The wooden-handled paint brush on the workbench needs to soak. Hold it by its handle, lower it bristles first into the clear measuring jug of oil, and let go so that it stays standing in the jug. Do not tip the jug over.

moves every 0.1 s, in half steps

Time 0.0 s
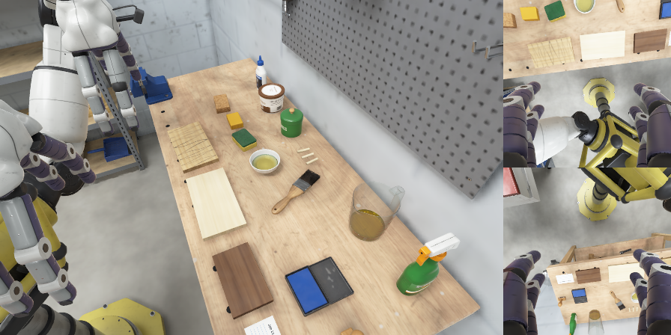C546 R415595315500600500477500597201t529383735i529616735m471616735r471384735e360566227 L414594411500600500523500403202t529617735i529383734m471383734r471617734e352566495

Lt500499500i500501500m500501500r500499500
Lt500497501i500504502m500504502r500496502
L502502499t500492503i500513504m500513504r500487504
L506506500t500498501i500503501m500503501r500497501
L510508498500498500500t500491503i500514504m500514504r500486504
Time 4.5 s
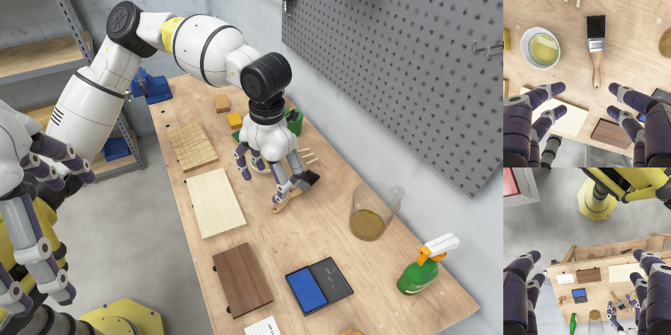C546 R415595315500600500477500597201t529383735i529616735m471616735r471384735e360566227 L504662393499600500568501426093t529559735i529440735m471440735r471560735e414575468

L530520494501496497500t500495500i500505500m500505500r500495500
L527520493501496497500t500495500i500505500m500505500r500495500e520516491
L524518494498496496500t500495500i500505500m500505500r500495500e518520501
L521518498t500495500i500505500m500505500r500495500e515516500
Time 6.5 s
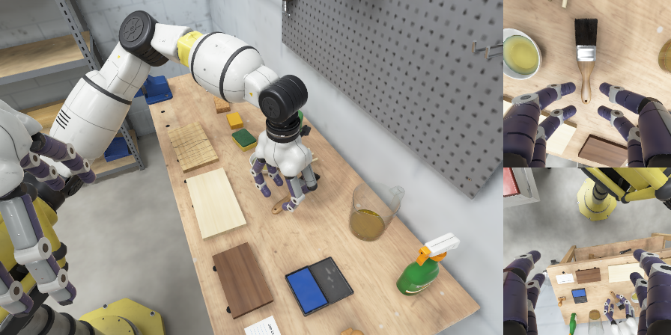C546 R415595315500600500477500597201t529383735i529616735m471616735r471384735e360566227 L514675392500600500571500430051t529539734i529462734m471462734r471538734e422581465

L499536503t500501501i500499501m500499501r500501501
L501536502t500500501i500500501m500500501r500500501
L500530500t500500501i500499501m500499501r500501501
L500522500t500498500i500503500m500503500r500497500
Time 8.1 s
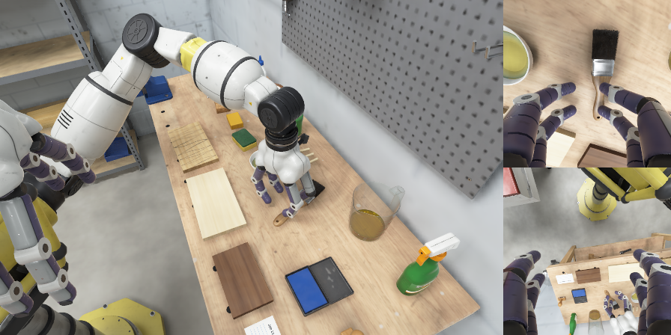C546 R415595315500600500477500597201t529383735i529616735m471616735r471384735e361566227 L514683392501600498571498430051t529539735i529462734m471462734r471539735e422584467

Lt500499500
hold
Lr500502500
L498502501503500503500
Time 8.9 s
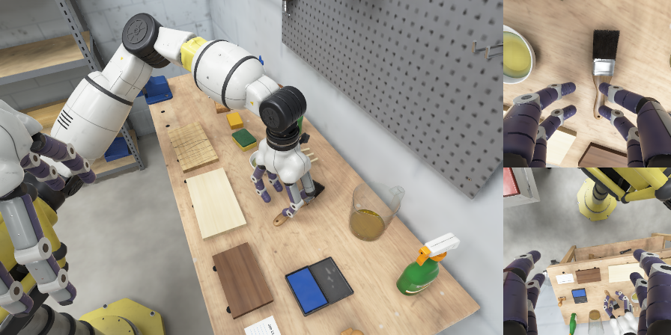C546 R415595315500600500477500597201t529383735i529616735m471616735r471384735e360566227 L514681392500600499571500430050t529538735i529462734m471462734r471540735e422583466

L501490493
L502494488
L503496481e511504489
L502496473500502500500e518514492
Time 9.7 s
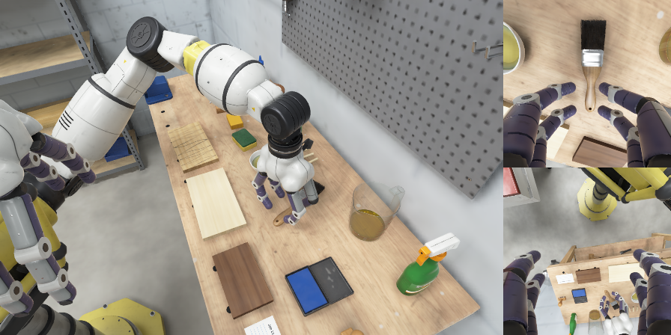C546 R415595315500600500477500597201t529383735i529616735m471616735r471384735e360566227 L515680384500600501570501428050t529538735i529462734m471462734r471538734e427584461

L501506482
L500504489
hold
L500502500
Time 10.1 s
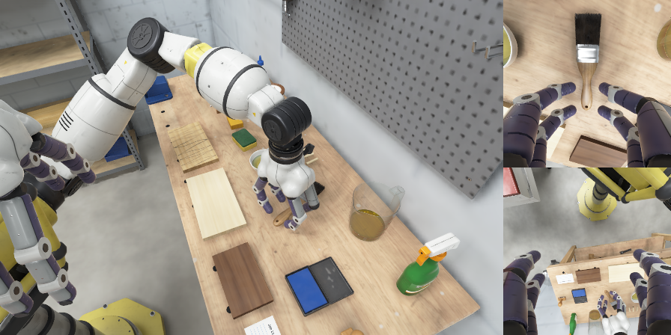C546 R415595315500600500477500597201t529383735i529616735m471616735r471384735e361566227 L515681381500600501570501428050t529538735i529462734m471462734r471538734e428584459

hold
hold
L500502500
L500506500
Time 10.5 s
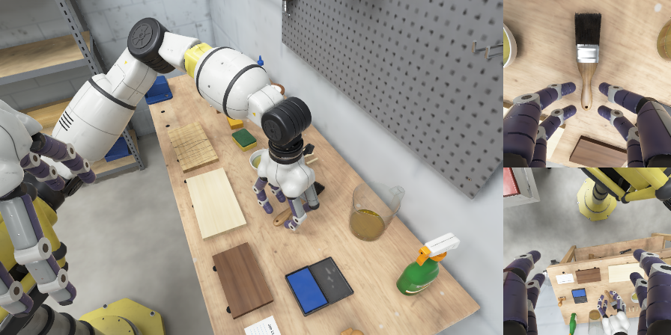C546 R415595315500600500477500597201t529383735i529616735m471616735r471384735e361566227 L515681381500600501570500428050t529538735i529462734m471462734r471538734e428584459

L500512500
L501512502
L501512502
L500510500
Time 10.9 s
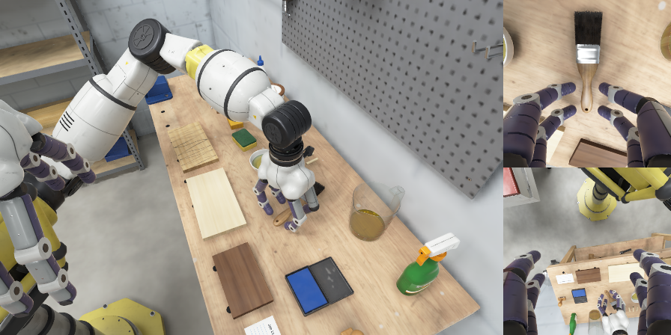C546 R415595315500600500477500597201t529383735i529616735m471616735r471384735e361566227 L515684381500600501570500428050t529538735i529462734m471462734r471538735e428585460

L499510498
L500508500
L500506500
hold
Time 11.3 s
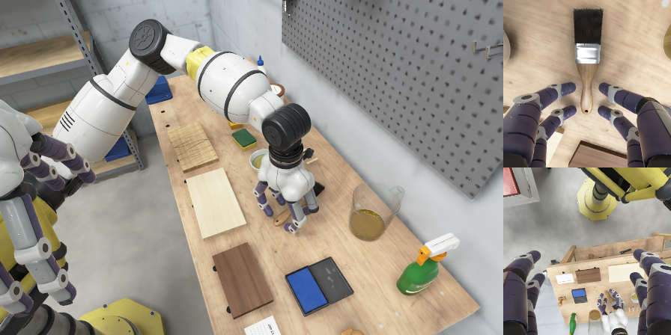C546 R415595315500600500477500597201t529383735i529616735m471616735r471384735e360566227 L515686381500600501570500428050t529538735i529462734m471462734r471538735e429585460

L500502500
L500502500
hold
L500502500
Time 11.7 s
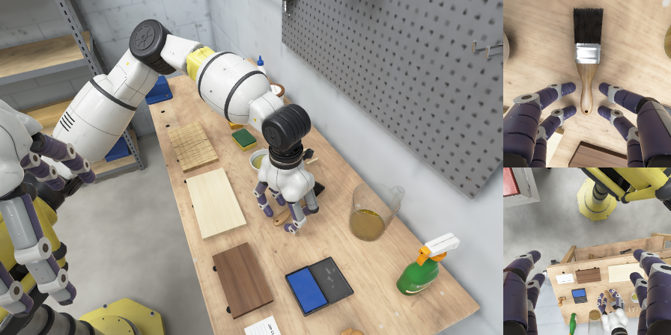C546 R415595315500600500477500597201t529383735i529616735m471616735r471384735e361566227 L515686381500600501570500428050t529538735i529462734m471462734r471538735e429585460

L500504500
hold
L500500500
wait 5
Lt500498499i500501500m500501500r500499500
L498500501t500494499i500505500m500505500r500495500
Lt500494500
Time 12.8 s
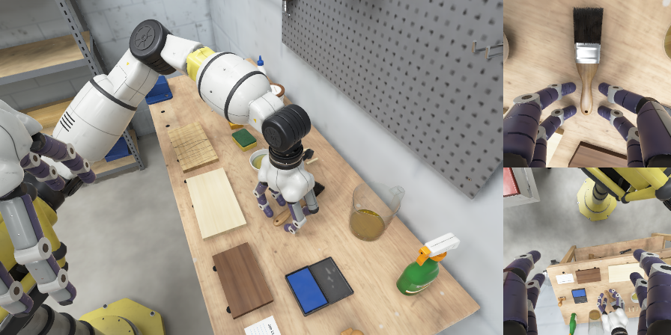C546 R415595315500600500477500597201t529383735i529616735m471616735r471384735e361566227 L515686381500600500570500428048t529537735i529463734m471463734r471538734e429585460

Li500505500m500505500
Lt500496500i500505500m500505500r500496500
Lt500495500i500505500m500505500r500496500
Lt500495500i500505500m500505500r500496500
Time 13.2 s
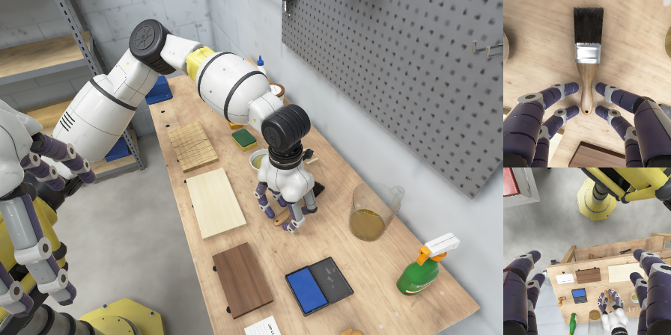C546 R415595315500600500477500597201t529383735i529616735m471616735r471384735e361566227 L515686381500600500570500428034t529529734i529470734m471470734r471532734e429585460

Lt500495500i500505500m500505500r500496500
Lt500495500i500505500m500505500r500496500
Lt500495500i500505500m500505500r500496500
Lt500495500i500505500m500505500r500496500
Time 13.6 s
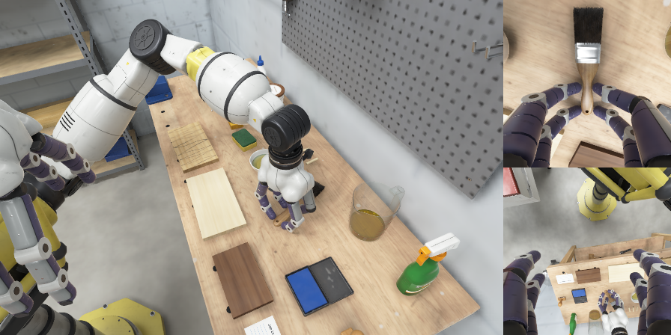C546 R415595315500600500477500597201t529383735i529616735m471616735r471384735e361566227 L515686381500600500570500428021t529523735i529476734m471476734r471527734e429585460

Lt500499500i500505500m500505500r500496500
Lt500501500i500505500m500499500r500495500
Lt500495498i500506498m500506498r500494498
Lm500507497
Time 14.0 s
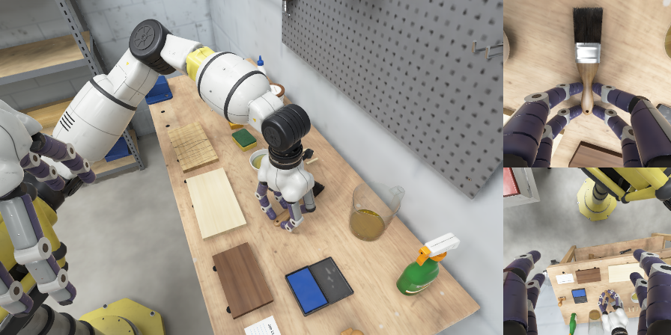C546 R415595315500600500477500597201t529383735i529616735m471616735r471384735e361566227 L515686381500600500570500428017t529522735i529479735m471477735r471524735e429585460

Lt500493498
Lt500495498
hold
hold
L500498500
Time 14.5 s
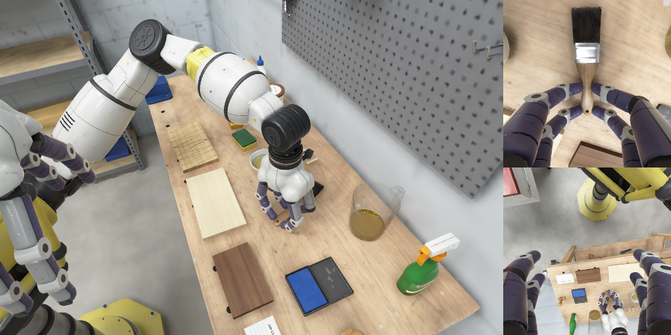C546 R415595315500600500477500597201t529383735i529616735m471616735r471384735e361566227 L515686381500600500569500428016t530520734i529479735m471478734r471524734e429585460

L500496500
L500494500
L501494502i500505498
L501490502t500498500m500501500r500497499
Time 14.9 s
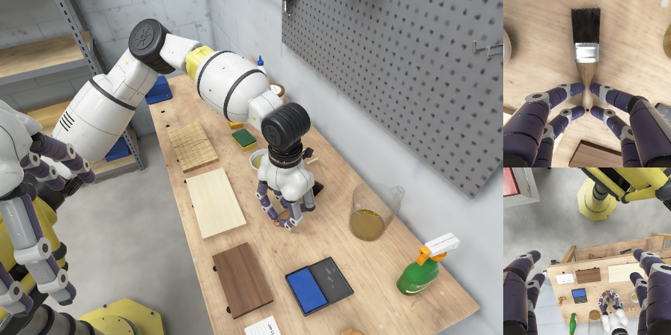C546 R415595315500600500477500597201t529383735i529616735m471616735r471384735e361566227 L515685381500600501570500428008t530517733i529483733m471483732r471520733e428585460

L500488500m500502500
L499484498t500498500i500502499m500503499r500497499
L500484500500502500500t500498499i500503499m500504499r500496499
L500488500t500497499i500504499m500505498r500495499
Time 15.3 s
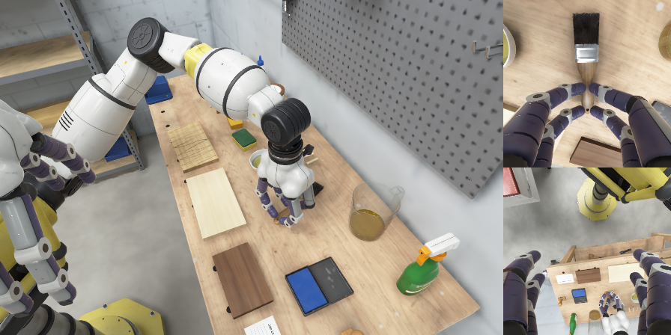C546 R415595315500600500477500597201t529383735i529616735m471616735r471384735e361566227 L515682381500600500569500428004t530515733i529486732m471483733r471520733e428584460

L500494500i500504499m500506498r500494498
Lt500498499i500504498m500507497r500493497
L500500500t500498499i500504499m500508497r500492497
Lt500497498i500504498m500510496r500491496
Lt500497499i500504498m500511496r500490496
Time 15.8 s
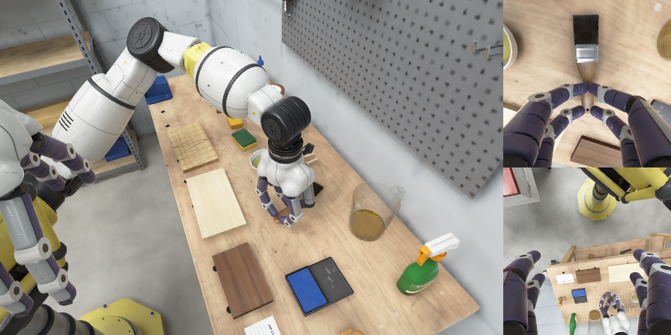C546 R415595315500600500477500597201t529383735i529616735m471616735r471384735e361566227 L515681381500600500569500428000t530512731i529490730m471483733r471520733e428584460

Lt500501500i500499500m500505498r500495498
Lt500505502i500493503m500499500r500502500
Li500493503
Lt500500501i500499500m500504498r500496498
Lt500490496i500513494m500515494r500485494
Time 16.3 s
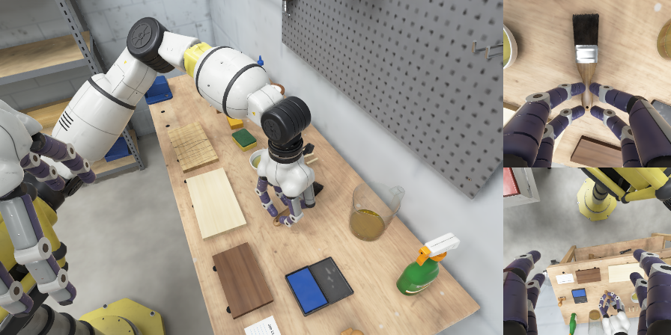C546 R415595315500600500477500597201t529383735i529616735m471616735r471384735e361566227 L515681381500600500569500428004t530515733i529485732m471485732r471519732e428584460

Lt500488495i500517493m500518493r500482493
Lt500500503i500497504m500497504r500503504
Lt500502503i500495505m500495505r500505505
Lt500500503i500497504m500497504r500503504
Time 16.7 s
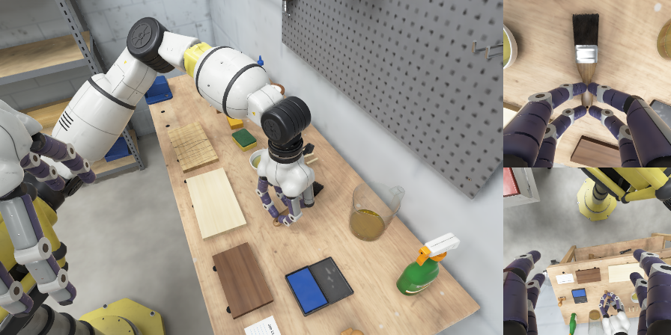C546 R415595315500600500477500597201t529383735i529616735m471616735r471384735e361566227 L515681381500600500569500428001t530513734i529486734m471487734r471517734e428584460

Lt500496500i500503501m500502501r500498501
L500504500t500496500i500505500m500505500r500495500
L500508500i500505500r500495500
L500510500r500495500
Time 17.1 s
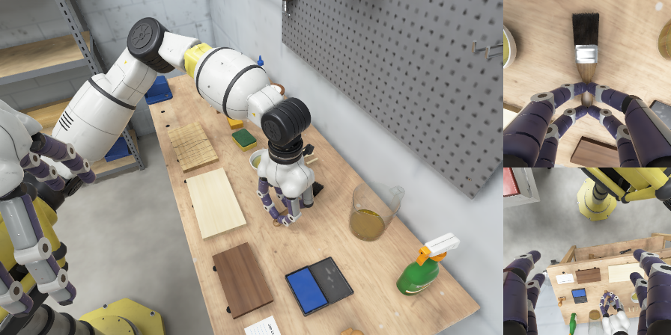C546 R415595315500600500477500597201t529383735i529616735m471616735r471384735e361566227 L515682381500600500569500428000t530511735i529488736m471490735r471514735e428584460

L500510500i500503498m500501499r500499499
Lt500502500i500499499m500497500r500503500
Lt500511500i500489499m500488500r500511500
Lt500515499i500482499m500481500r500517500
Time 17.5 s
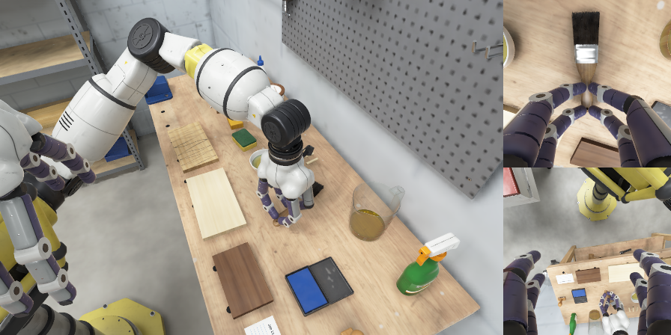C546 R415595315500600500477500597201t529383735i529616735m471616735r471384735e360566227 L515683381500600500569500428008t530517735i529483735m471484734r471518735e428584460

Lt500518499i500482500m500481500r500516500
hold
Lt500506500
hold
Lt500504500i500496500m500496500r500504500
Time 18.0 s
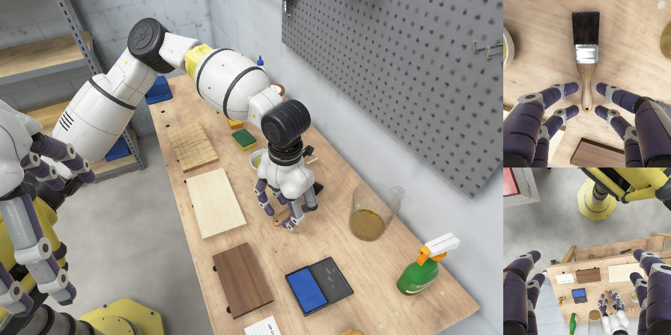C546 R415595315500600500477500597201t529383735i529616735m471616735r471384735e361566227 L515683381500600500569500428037t530531734i529469735m471469734r471531735e428584460

L500496500i500496500m500496500r500504500
L500492500
L500490500t500506500i500494500m500494500r500506500
L500492500t500505500
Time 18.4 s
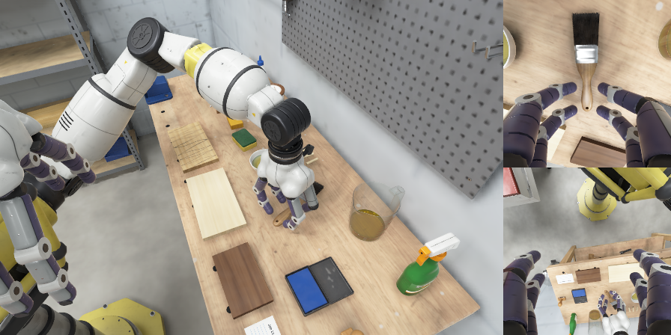C546 R415595315500600500477500597201t529383735i529616735m471616735r471384735e361566227 L515682381500600500569500428047t530536734i529464735m471464734r471536735e428584460

L500494500
hold
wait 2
Lt500502501i500498501m500498501r500502501
Lt500517505i500483504m500483504r500517504
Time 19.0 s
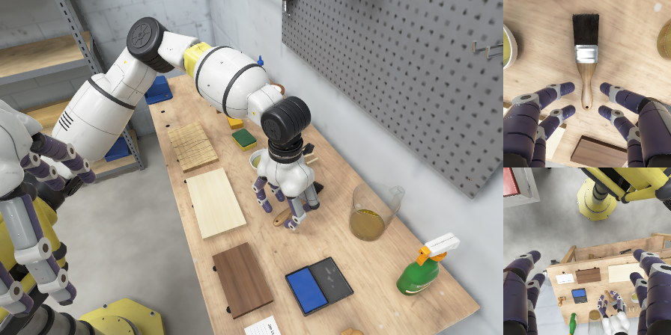C546 R415595315500600500477500597201t529383735i529616735m471616735r471384735e361566227 L515681381500600500569500428055t530540734i529460735m471460735r471540735e427584459

Lt500538507i500456506m500456506r500544506
Lt500564501i500438501m500443502r500562501
Lt500559495i500442495m500447496r500559495
Lt500535494i500463493m500462493r500537493
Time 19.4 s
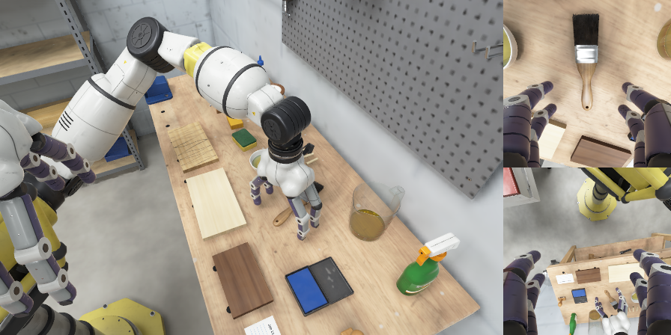C546 R415595315500600500477500597201t529383735i529616735m471616735r471384735e361566227 L515681381500600500569500428177t530603739i529400739m471404739r471600739e428584459

Lt500512497m500479496
Lt500506498m500490498
Lt500505499r500502500
hold
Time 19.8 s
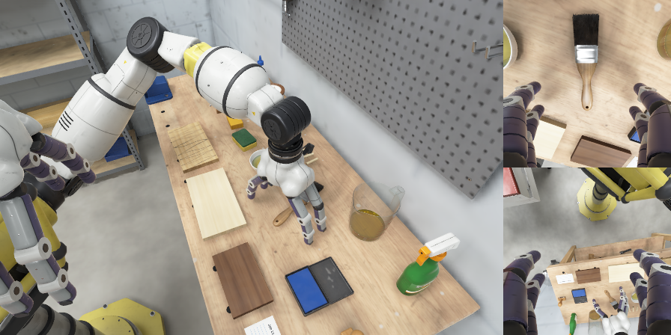C546 R415595315500600500477500597201t529383735i529616735m471616735r471384735e361566227 L515681381500600500569500428202t530618734i529384734m471383735r471616734e428584459

Lt500499500
Lt500485500i500510500m500510500r500489500
Lt500486500i500512500m500512500r500488500
Lt500489500i500512500m500511500r500489500
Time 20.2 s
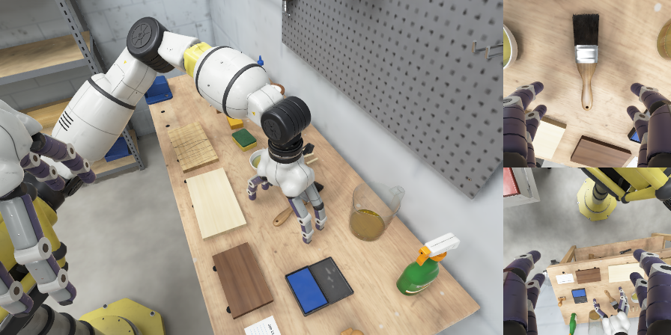C546 R415595315500600500477500597201t529383735i529616735m471616735r471384735e361566227 L515681381500600500569500428188t530607735i529393735m471392735r471608735e428584459

Lt500494500i500511500m500511500r500489500
Lt500495500i500504500m500504500r500496500
Lt500495500i500504500m500504500r500496500
Lt500499500i500501500
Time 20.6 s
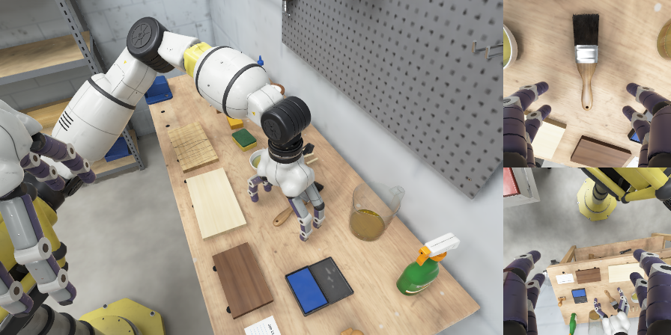C546 R415595315500600500477500597201t529383735i529616735m471616735r471384735e361566227 L515681381500600500569500428173t530599735i529401735m471400735r471600735e428584459

Lt500499501i500511501m500511501r500489501
Lt500498500i500502500m500503500r500497500
Lt500497500i500504500m500504500r500496500
Lt500488500i500513501m500513501r500488501
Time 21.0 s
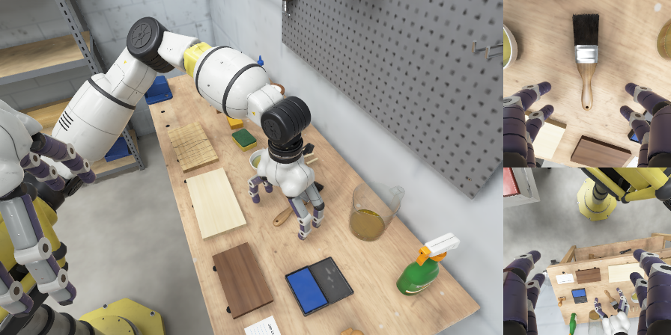C546 R415595315500600500477500597201t529383735i529616735m471616735r471384735e361566227 L515681381500600500569500428165t530597735i529406735m471406735r471594735e428584459

Lt500500499i500501500m500501500r500499500
Lt500495501i500508501m500508501r500492501
Lt500497500i500504499m500503499r500497499
Lt500489500i500508499m500508499r500492499
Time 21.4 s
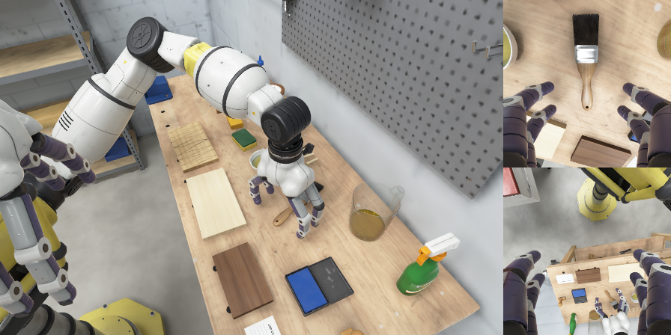C546 R415595315500600500477500597201t529383735i529616735m471616735r471384735e361566227 L515681381500600500569500428150t530591736i529415736m471414736r471586736e428584459

Lt500490499i500509499m500508499r500492499
Lt500490499i500503499m500503499r500492499
Lt500493500i500504500m500504500r500496500
Lt500503500i500503500m500503500r500498500
